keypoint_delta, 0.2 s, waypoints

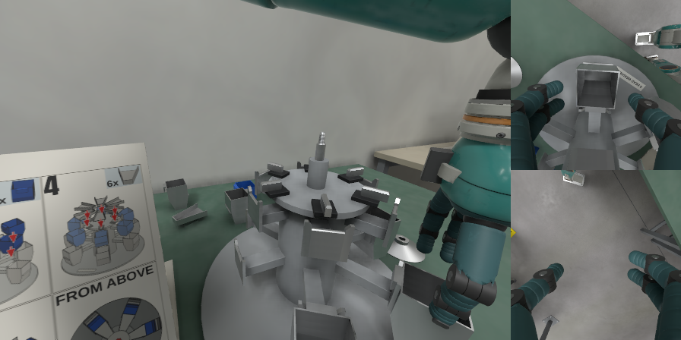R 449 -67 -133, 0 100 -1, 26 1 96, 76, tips 0 -47 145, 12 46 147, -12 46 146. L 201 175 145, 2 100 3, -64 3 -77, 76, tips 0 47 146, 12 -46 147, -12 -46 147. Base. Head 30 21. Camera 322, 0 36 93, 100 0 0

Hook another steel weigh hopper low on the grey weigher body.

R500500500499500496501500505t500500500i500500500m500500500 L496454504497500497503500503t500500500i500500500m500500500 B500500500
